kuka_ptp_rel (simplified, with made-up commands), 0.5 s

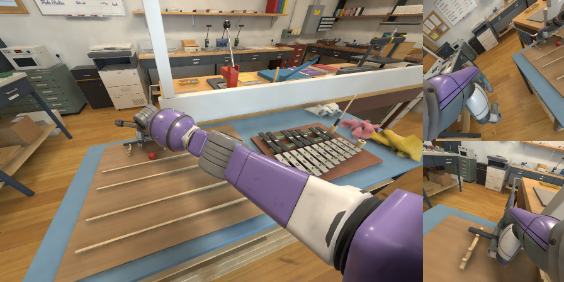R joints 96 -2 -54 38 36 -52 51, 740 42 13, 5 37 -93, 99 -15 0, 1, tips 18 35 106, 18 57 108, 6 44 71, -10 40 63. L joints 146 97 -83 114 90 -87 16, 401 437 263, 0 0 -100, -100 1 0, 16, tips 17 -25 107, 18 -69 108, 6 -44 74, -10 -41 66. Torso joints 398. Base. Head -26 40. Camera 174 -37 427, 69 -34 -64, -44 -90 0

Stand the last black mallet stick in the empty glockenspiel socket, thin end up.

R: PTP_REL {A1 1.54, A2 0.80, A3 0.90, A4 2.91, A5 0.20, A6 -3.70, A7 0.45}
R: GRIP(0.5)
R: SET_middle({middle_x 0.2, middle_y 0.1, middle_z -5.7})
R: SET_ring({ring_x 0.0, ring_y 1.1, ring_z -5.6})
L: PTP_REL {A1 -0.04, A2 -0.07, A3 -0.05, A4 -0.09, A5 -0.03, A6 0.06, A7 -0.02}
